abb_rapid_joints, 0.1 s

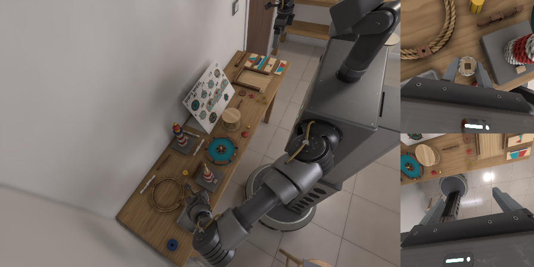R joints 157 52 -125 137 -78 41 167, 340 -347 504, 0 0 -100, 0 -100 0, 110. L joints 62 65 -117 94 -8 -8 -107, 458 428 34, 40 -29 -87, -59 -81 0, 39. Torso joints 880. Base. Camera 166 597 1118, 36 -41 -84, -87 -48 -14
T_ROB_R: MoveAbsJ [157.0,52.4,-125.4,137.3,-77.5,40.6,166.9], vmax, fine, tool0;
T_ROB_R: g_MoveTo 110.0;
T_ROB_L: MoveAbsJ [61.8,65.4,-117.0,94.3,-8.3,-7.5,-107.0], vmax, fine, tool0;
T_ROB_L: g_MoveTo 39.3;
Set_torso [879.7];
Set_base [0.0,0.0,0.0];

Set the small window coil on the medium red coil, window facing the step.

T_ROB_R: MoveAbsJ [156.9,52.4,-125.4,137.3,-77.5,40.6,166.9], vmax, fine, tool0;
T_ROB_L: MoveAbsJ [67.1,67.6,-116.7,96.1,-14.5,-3.1,-111.4], vmax, fine, tool0;
T_ROB_L: g_MoveTo 29.5;
